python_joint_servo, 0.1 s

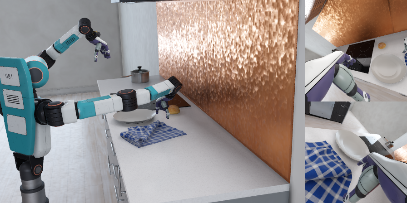R joints 101 43 -91 32 126 -86 -78, 653 -394 983, 0 0 -100, 39 92 0, 59, tips 15 -6 122, 15 100 120, 6 36 87, -9 32 78, -18 32 70. L joints 128 4 -69 61 75 -105 54, 560 -54 1314, 0 0 -100, -100 0 0, 93, tips 15 10 122, 21 -103 119, 4 -105 123, -13 -106 119, -28 -102 98. Torso joints 334. Camera -1073 -1524 1615, 79 55 -26, 56 -83 -5
right.servo_j([1.755, 0.752, -1.588, 0.565, 2.204, -1.501, -1.354])
right.gripper.move(0.059)
right.move_thumb(0.015, -0.006, 0.122)
right.move_index(0.015, 0.100, 0.120)
right.move_middle(0.006, 0.036, 0.087)
right.move_ring(-0.009, 0.032, 0.078)
right.move_little(-0.018, 0.032, 0.070)
left.servo_j([2.230, 0.070, -1.203, 1.060, 1.311, -1.839, 0.940])
left.gripper.move(0.093)
left.move_thumb(0.015, 0.010, 0.122)
left.move_index(0.021, -0.103, 0.119)
left.move_middle(0.004, -0.105, 0.123)
left.move_ring(-0.013, -0.106, 0.119)
left.move_little(-0.028, -0.102, 0.098)
torso.move(0.334)

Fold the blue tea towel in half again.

right.servo_j([1.756, 0.764, -1.588, 0.589, 2.202, -1.489, -1.336])
right.move_little(-0.018, 0.032, 0.071)
